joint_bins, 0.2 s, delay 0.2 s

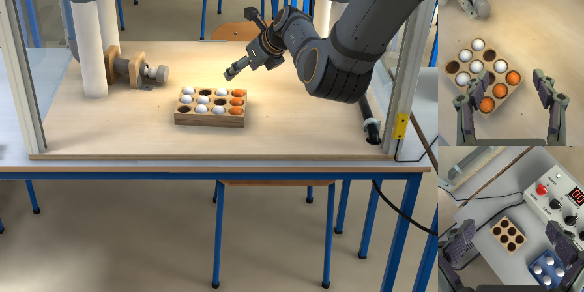R joints 6 28 103 55 -84 142, 521 -233 238, 32 46 -83, 75 -66 -7, 106. L joints 12 15 72 -15 -51 -133, 597 427 110, 52 43 -74, 64 -77 0, 71. Torso joints 870. Camera -640 479 769, 81 0 -58, 0 -100 0

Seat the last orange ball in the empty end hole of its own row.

129 127 127 128 128 128 255 121 130 143 130 120 128 254 128
